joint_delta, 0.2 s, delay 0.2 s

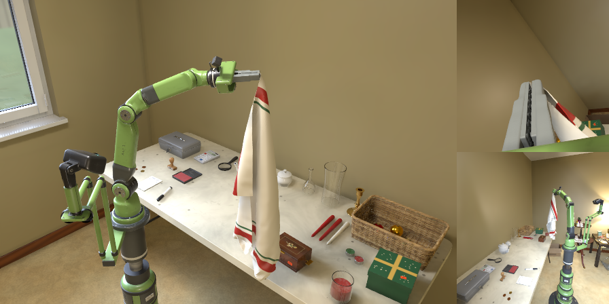R joints 15 6 60 -3 20 17, 513 -139 829, 96 -25 12, -19 -90 -39, 2. Camera 363 -1301 1153, 3 89 -45, 100 -4 0

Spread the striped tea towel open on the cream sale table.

R542494507781532227501
